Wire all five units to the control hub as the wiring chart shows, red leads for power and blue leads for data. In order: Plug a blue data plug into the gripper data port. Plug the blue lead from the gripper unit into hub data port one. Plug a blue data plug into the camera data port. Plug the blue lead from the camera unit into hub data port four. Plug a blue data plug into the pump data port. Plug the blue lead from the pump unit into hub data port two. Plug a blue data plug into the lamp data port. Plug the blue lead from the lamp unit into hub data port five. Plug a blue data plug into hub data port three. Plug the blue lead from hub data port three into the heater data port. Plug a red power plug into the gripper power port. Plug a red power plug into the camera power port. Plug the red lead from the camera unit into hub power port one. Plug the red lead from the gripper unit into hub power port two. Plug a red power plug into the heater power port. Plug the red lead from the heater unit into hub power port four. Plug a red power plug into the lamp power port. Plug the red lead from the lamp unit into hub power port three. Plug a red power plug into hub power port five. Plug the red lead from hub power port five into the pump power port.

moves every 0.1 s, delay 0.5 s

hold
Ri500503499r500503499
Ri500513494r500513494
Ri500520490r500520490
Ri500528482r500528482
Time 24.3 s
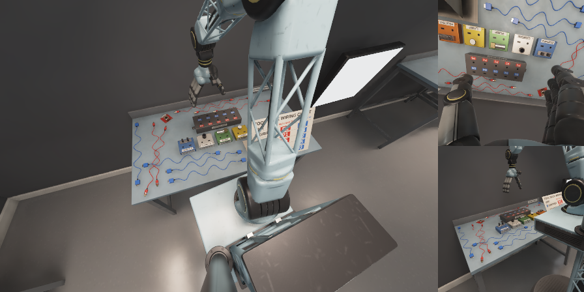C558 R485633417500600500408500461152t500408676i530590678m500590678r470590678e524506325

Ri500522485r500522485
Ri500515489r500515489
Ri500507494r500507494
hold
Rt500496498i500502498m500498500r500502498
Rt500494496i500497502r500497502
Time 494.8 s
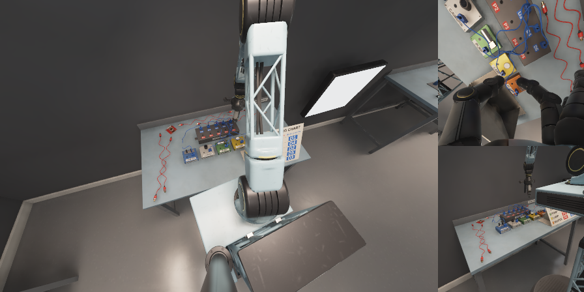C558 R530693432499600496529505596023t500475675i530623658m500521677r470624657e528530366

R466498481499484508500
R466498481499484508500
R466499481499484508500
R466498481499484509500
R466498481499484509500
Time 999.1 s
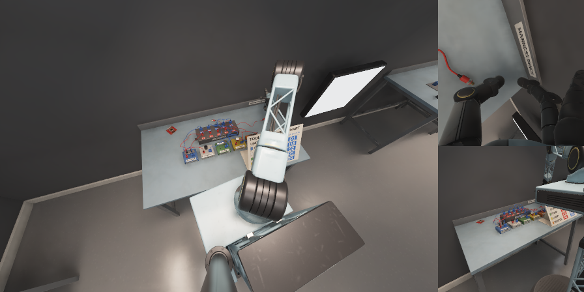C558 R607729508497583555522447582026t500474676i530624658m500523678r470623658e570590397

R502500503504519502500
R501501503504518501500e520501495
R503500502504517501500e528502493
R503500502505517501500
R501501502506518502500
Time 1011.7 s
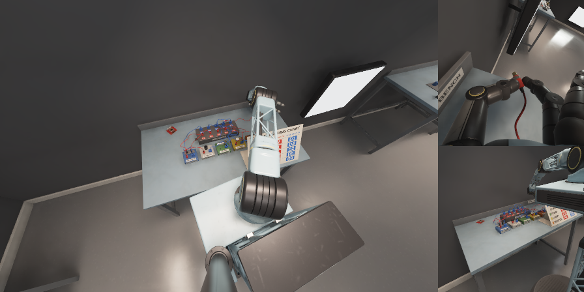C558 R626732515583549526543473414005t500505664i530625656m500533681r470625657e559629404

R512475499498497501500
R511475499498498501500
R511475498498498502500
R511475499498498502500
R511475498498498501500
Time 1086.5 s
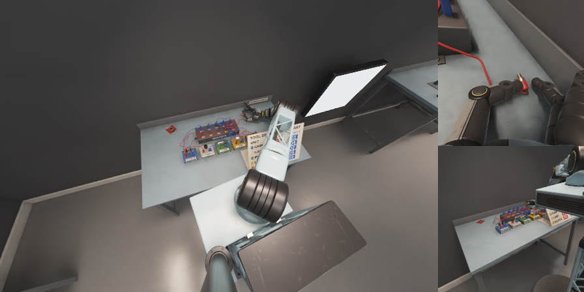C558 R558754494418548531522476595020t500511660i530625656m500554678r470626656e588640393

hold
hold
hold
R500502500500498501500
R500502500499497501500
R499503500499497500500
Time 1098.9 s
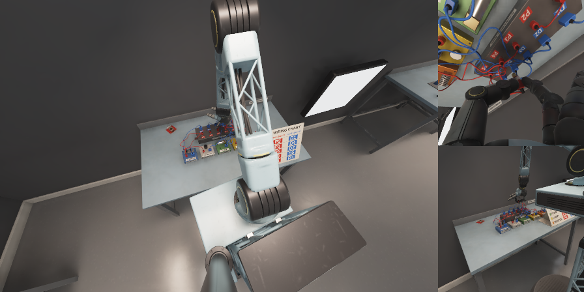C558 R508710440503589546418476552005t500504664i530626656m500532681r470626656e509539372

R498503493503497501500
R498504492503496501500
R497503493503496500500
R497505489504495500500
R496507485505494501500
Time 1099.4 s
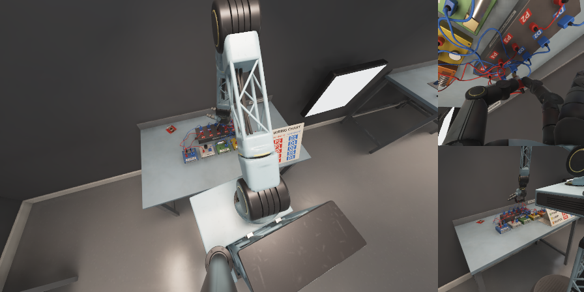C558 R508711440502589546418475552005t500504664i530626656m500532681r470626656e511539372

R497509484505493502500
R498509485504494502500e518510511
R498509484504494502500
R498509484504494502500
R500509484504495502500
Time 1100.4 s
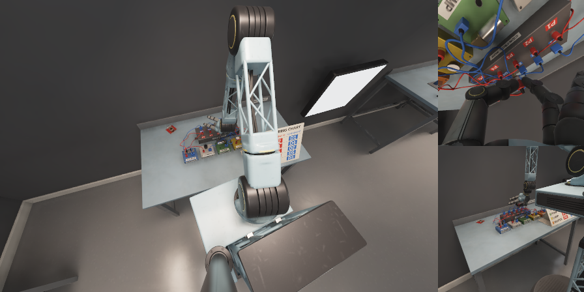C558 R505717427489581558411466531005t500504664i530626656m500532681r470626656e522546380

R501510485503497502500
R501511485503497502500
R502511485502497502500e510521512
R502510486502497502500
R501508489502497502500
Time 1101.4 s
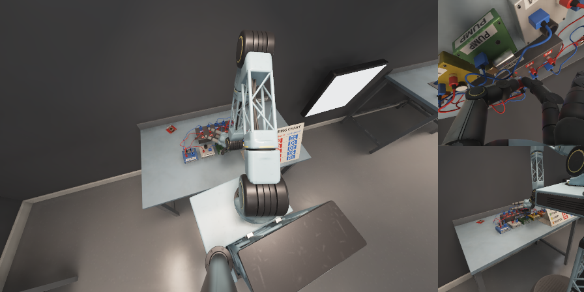C558 R505727411476573564411457516005t500504664i530626656m500532681r470626656e531564392

R500508491
R500508491501500501500
R501507492
R501506494
R501505495
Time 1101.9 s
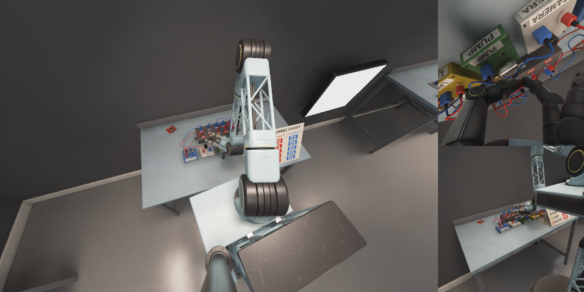C558 R506732406474572565411456513005t500504664i530626656m500532681r470626656e532571396

R500504496
R501504497
R501504497
R501504497e505508503
R500504496
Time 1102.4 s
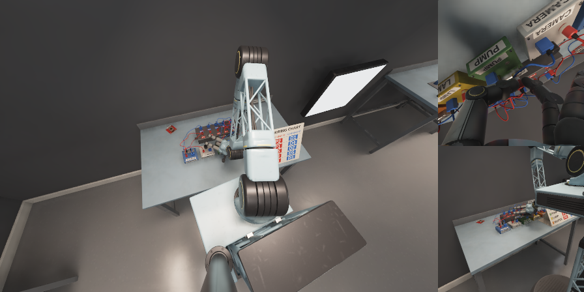C558 R506736402474571565411455513005t500504664i530626656m500532681r470626656e532578399

R501503498500500501500
R500501499
hold
hold
hold
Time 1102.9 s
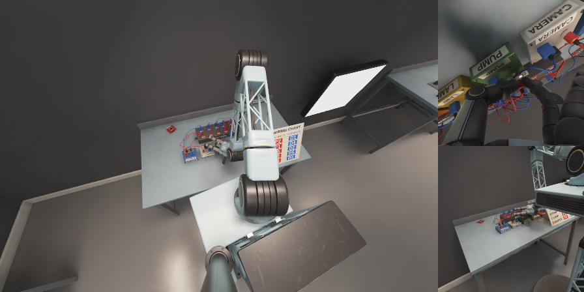C558 R506738400474571565411455513005t500504664i530626656m500532681r470626656e532582400

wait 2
R500499501
R501498502
R501496502
R501495502
R500495503
R500494503
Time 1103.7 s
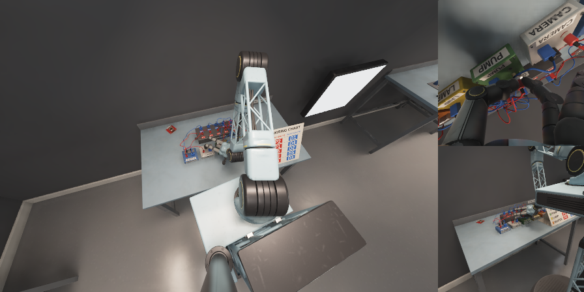C558 R506739400473571565412455513005t500504664i530626656m500532681r470626656e533584401

R500493503
R501493503
R500493502
R500493501
R500494500
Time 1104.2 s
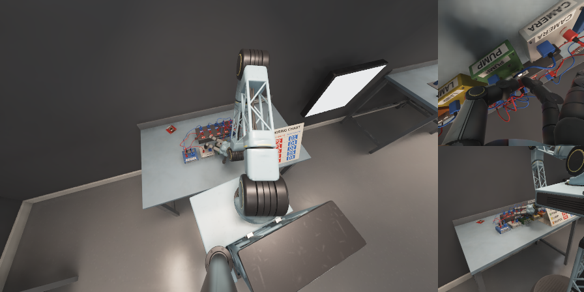C558 R507737401473571565412455513005t500504664i530626656m500532681r470626656e534581400

R500495500
hold
R500499500
hold
hold
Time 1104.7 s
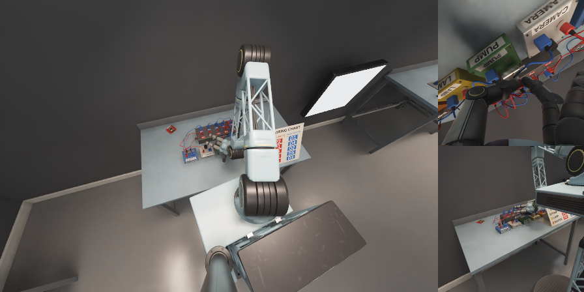C558 R507734402473571565412455513005t500504664i530626656m500532681r470626656e534576398

R500499501
R500499502
R500498504
R499497505
R499496505
R499496504
R500495503
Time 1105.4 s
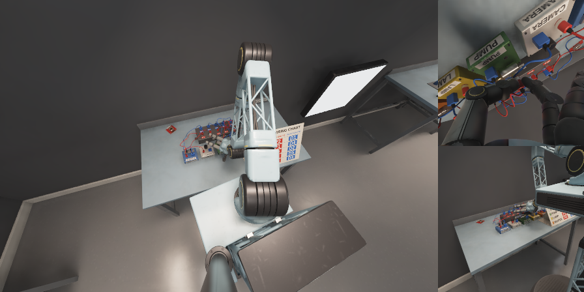C558 R507732402473571565412455513005t500504664i530626656m500532681r470626656e534575397

R500494503
R500493503
R500493502
R500494500
R500495500
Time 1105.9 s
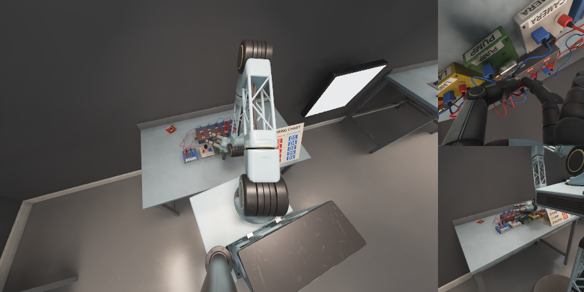C558 R507730405473571565412455513005t500504664i530626656m500532681r470626656e534572396

hold
hold
hold
R500500498
R500500496
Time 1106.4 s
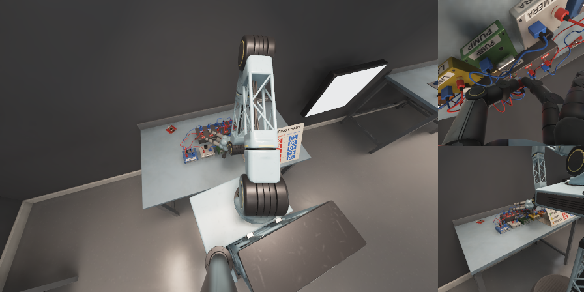C558 R507727406473571565412455513005t500504664i530626656m500532681r470626656e534568394

R501500494501500500500
R501499492
R501499491
R502499490501500500500e502505501
R502501490
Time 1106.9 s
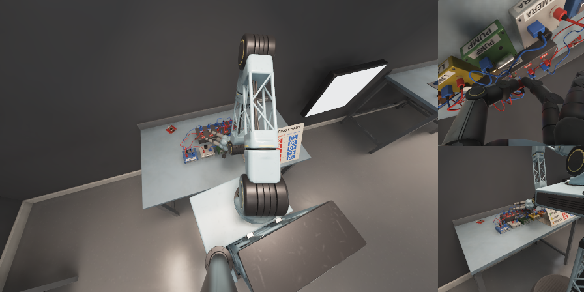C558 R506726405473571565412455513005t500504664i530626656m500532681r470626656e534567394

R502503491
R501504491
R501505492
R501506494
R500508496
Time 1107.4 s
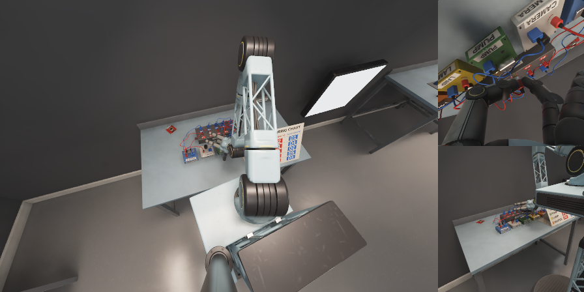C558 R507726401473570566412455512005t500504664i530626656m500532681r470626656e534569395

R500509497
R500510498
R500510499
R500510500e501512505
R499509502
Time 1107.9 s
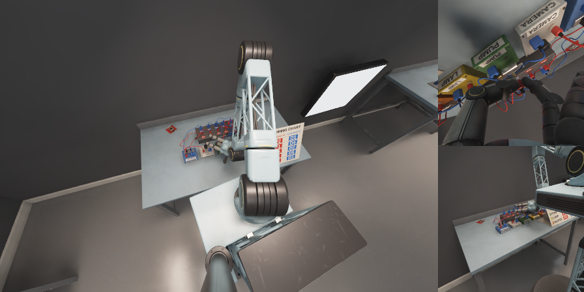C558 R508728397473570566412454512005t500504664i530626656m500532681r470626656e534573397

R499509502
R498509503
R498508505
R498507506
R499506505
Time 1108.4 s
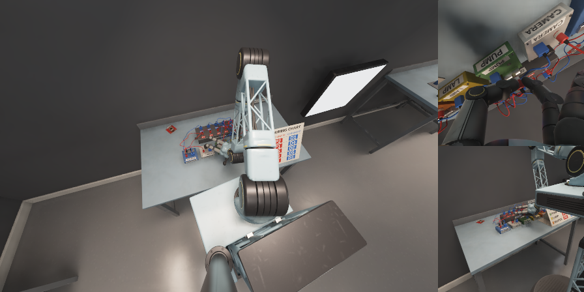C558 R508733396473570566412454512005t500504664i530626656m500532681r470626656e533580399

R499505504
R499503503
hold
R500500501
hold
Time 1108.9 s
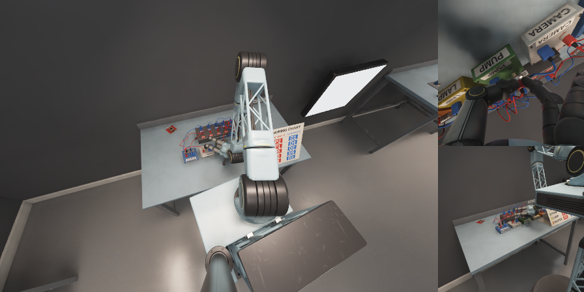C558 R507738399473570566412454512005t500504664i530626656m500532681r470626656e532584401

hold
R500500500
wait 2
R500501500
R500502500
R500503501
R501503501499501500500
R501504500
R500504500e503504501
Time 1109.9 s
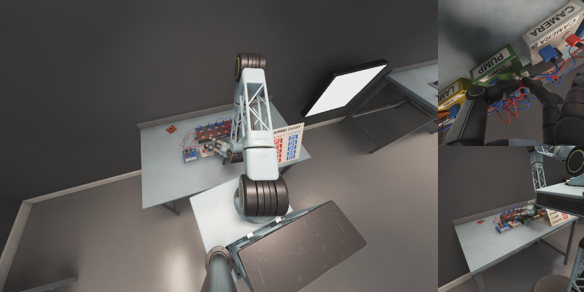C558 R506739400473570566412454512005t500504664i530626656m500532681r470626656e532585401

R500503500
R500502500
hold
hold
R500501500
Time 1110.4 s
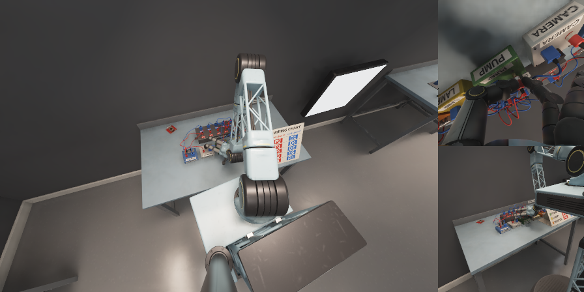C558 R507740400474570566412454513005t500504664i530626656m500532681r470626656e532587402

hold
R500502500
hold
R500500500
hold
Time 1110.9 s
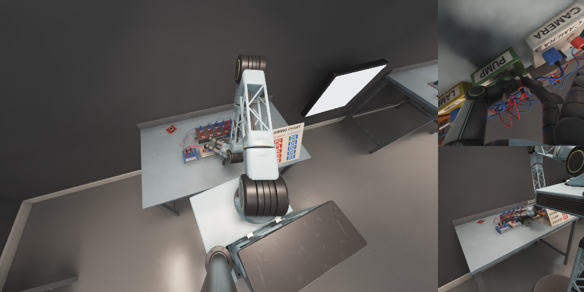C558 R507742400474570566412454513005t500504664i530626656m500532681r470626656e533588402

hold
R500500500
hold
hold
hold
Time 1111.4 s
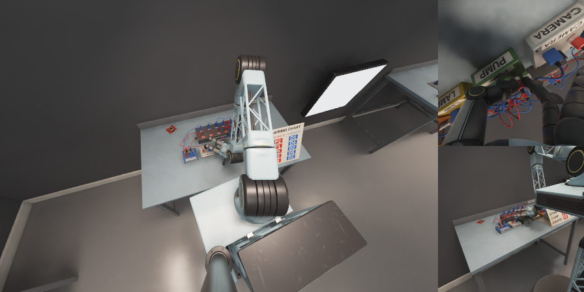C558 R507742400473570566412454513005t500504664i530626656m500532681r470626656e533588402

R500499500
R500499499
R500499499
R500499499
R500499499
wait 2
R500501500
hold
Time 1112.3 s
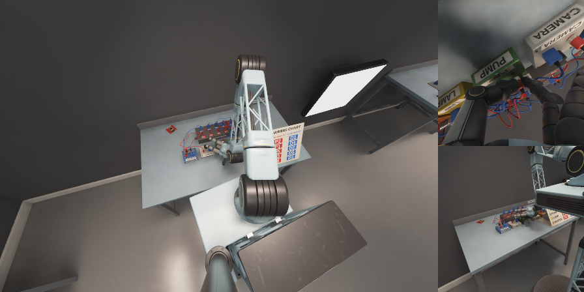C558 R507742400474570566412454513005t500504664i530626656m500532681r470626656e533588402

R500501500
R500501500
R500502500
hold
R500501500
R500501500
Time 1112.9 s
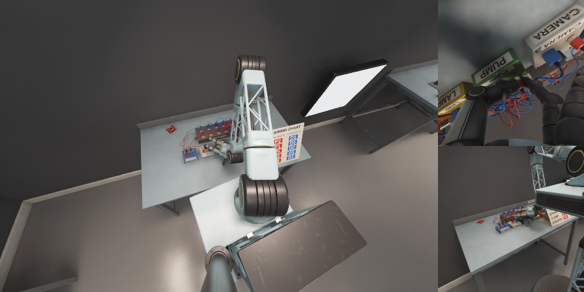C558 R507742400474570566412454513005t500504664i530626656m500532681r470626656e533588402

R500502500
hold
R500500500
hold
hold
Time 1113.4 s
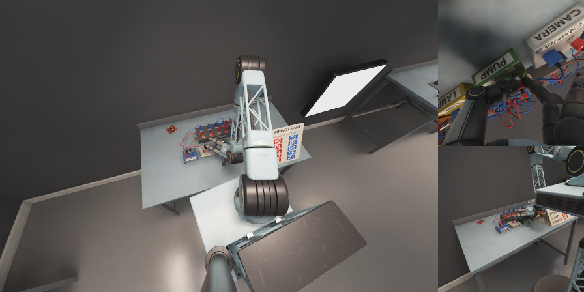C558 R507742400474570566412454513005t500504664i530626656m500532681r470626656e533589402

hold
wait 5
R500501500
hold
R500502500
hold
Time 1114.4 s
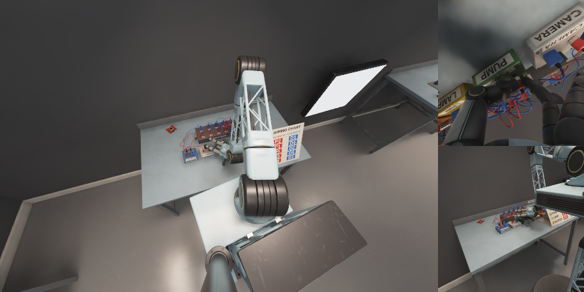C558 R507743400474570566412454513005t500504664i530626656m500532681r470626656e533589402

hold
R500502500
hold
hold
hold
hold
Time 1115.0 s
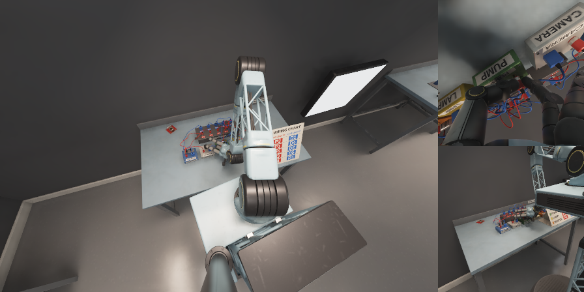C558 R507743400473570566412454513005t500504664i530626656m500532681r470626656e533589403

hold
hold
R500502501
hold
R500502501
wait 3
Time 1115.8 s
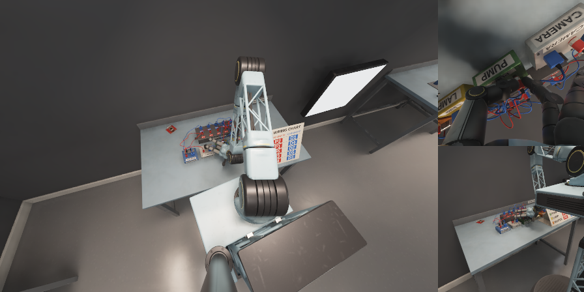C558 R507743400473570566412454513005t500504664i530626656m500532681r470626656e533590403

hold
hold
R499502501
hold
R500503501
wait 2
R499502501
R499503501
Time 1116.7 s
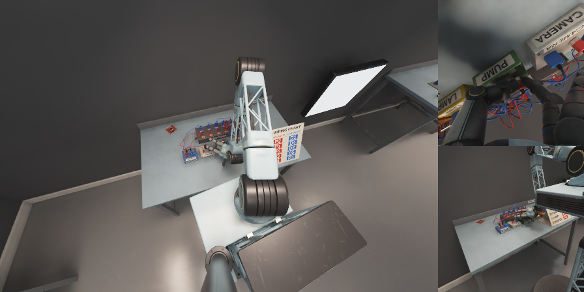C558 R507743400473570566412454513005t500504664i530626656m500533681r470626656e533590403

hold
hold
hold
hold
R499501501
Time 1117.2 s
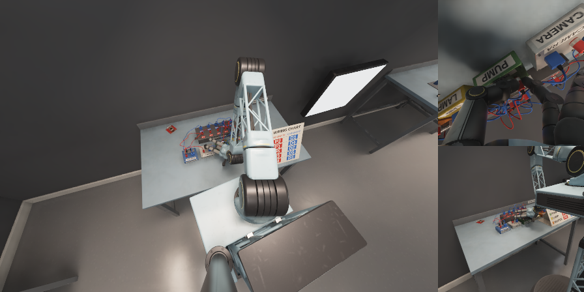C558 R507744400473570566412454513005t500505663i530626656m500533681r470626656e533591403

R499500501
hold
R500499501
hold
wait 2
Rt500500499m500514501
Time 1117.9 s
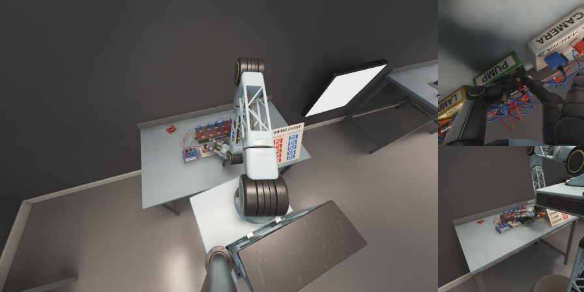C558 R507744400473570566412454513005t500504664i530626656m500532681r470626656e532591403

Rt500501500m500515501
Rt500500501m500516501
Rt500500501m500512499
Rm500504499
Rm500500499
Rm500498500
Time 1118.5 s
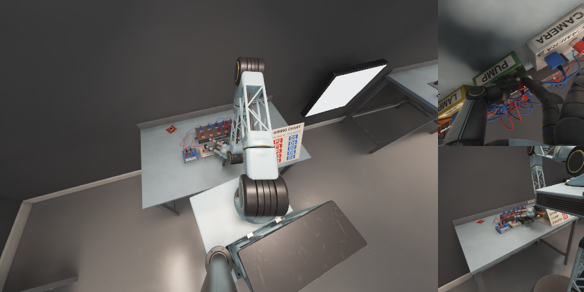C558 R507744400474570566412455513006t500504664i530626656m500533681r470626656e532590403

Rm500498500
hold
hold
R501500499
R502498499
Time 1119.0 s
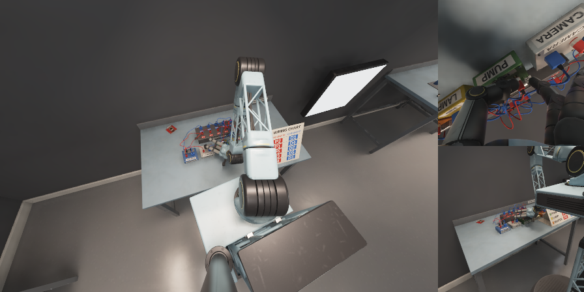C558 R507744400474570566412454513020t500504664i530626656m500547681r470626656e532590403

R502496498
R501493497m500501499
R500491496t500500499m500501498
R499489497m500502498
R498487499
R498487501m500502499
R499492500
hold
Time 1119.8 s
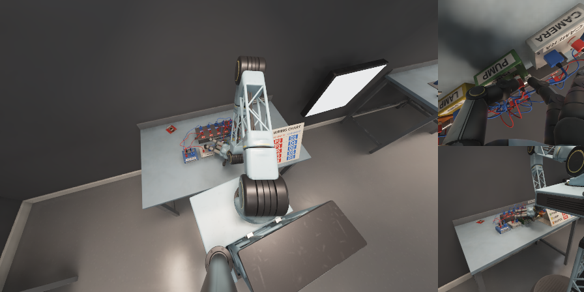C558 R507742399474570566412454513019t500504665i530626656m500546681r470626656e533589402

hold
hold
R498497502499496497500t500472512i500499501m500496500r500499501
R497494504498493493500m500493500
R496493504497492492500m500490500
